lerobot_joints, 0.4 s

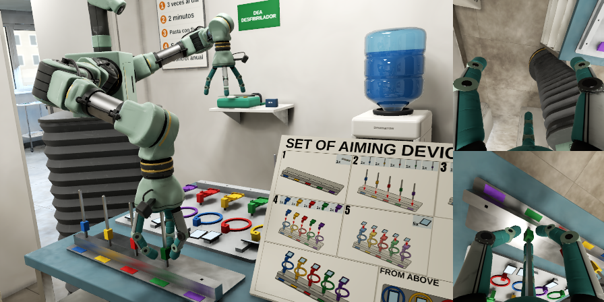R joints 47 92 -69 63 -102 85 -15, 270 -747 66, 0 1 -100, -76 65 1, 29, tips 0 -23 147, 20 11 146, -20 11 147. L joints 110 23 -89 102 -109 116 -49, 448 63 307, 0 0 -100, 0 -100 0, 142, tips 0 82 147, 71 -41 147, -71 -41 147. Torso joints 426. Base. Camera 366 -1468 407, 5 98 -21, 100 -6 -6
{"right_j1.pos": 47.0, "right_j2.pos": 92.4, "right_j3.pos": -69.4, "right_j4.pos": 62.7, "right_j5.pos": -102.0, "right_j6.pos": 84.5, "right_j7.pos": -15.2, "right_grip.pos": 21, "right_thumb_x.pos": 0.0, "right_thumb_y.pos": -22.7, "right_thumb_z.pos": 146.6, "right_index_x.pos": 19.6, "right_index_y.pos": 11.1, "right_index_z.pos": 146.2, "right_middle_x.pos": -19.9, "right_middle_y.pos": 11.5, "right_middle_z.pos": 146.8, "left_j1.pos": 110.4, "left_j2.pos": 23.1, "left_j3.pos": -89.2, "left_j4.pos": 101.6, "left_j5.pos": -108.7, "left_j6.pos": 116.2, "left_j7.pos": -49.3, "left_grip.pos": 100, "left_thumb_x.pos": 0.0, "left_thumb_y.pos": 82.0, "left_thumb_z.pos": 146.6, "left_index_x.pos": 71.1, "left_index_y.pos": -41.0, "left_index_z.pos": 146.5, "left_middle_x.pos": -71.1, "left_middle_y.pos": -41.0, "left_middle_z.pos": 146.5, "t1.pos": 425.6, "forward.pos": 0.0, "left.pos": 0.0, "turn_left.pos": 0.0}

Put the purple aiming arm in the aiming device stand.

{"right_j1.pos": 50.4, "right_j2.pos": 95.8, "right_j3.pos": -58.4, "right_j4.pos": 65.2, "right_j5.pos": -114.8, "right_j6.pos": 101.9, "right_j7.pos": -20.7, "right_grip.pos": 20, "right_thumb_x.pos": 0.0, "right_thumb_y.pos": -22.7, "right_thumb_z.pos": 146.7, "right_index_x.pos": 19.6, "right_index_y.pos": 11.0, "right_index_z.pos": 146.1, "right_middle_x.pos": -19.8, "right_middle_y.pos": 11.5, "right_middle_z.pos": 146.9, "left_j1.pos": 110.4, "left_j2.pos": 23.1, "left_j3.pos": -89.2, "left_j4.pos": 101.6, "left_j5.pos": -108.7, "left_j6.pos": 116.2, "left_j7.pos": -49.3, "left_grip.pos": 100, "left_thumb_x.pos": 0.0, "left_thumb_y.pos": 82.0, "left_thumb_z.pos": 146.6, "left_index_x.pos": 71.1, "left_index_y.pos": -41.1, "left_index_z.pos": 146.5, "left_middle_x.pos": -71.1, "left_middle_y.pos": -41.0, "left_middle_z.pos": 146.5, "t1.pos": 425.6, "forward.pos": 0.0, "left.pos": 0.0, "turn_left.pos": 0.0}
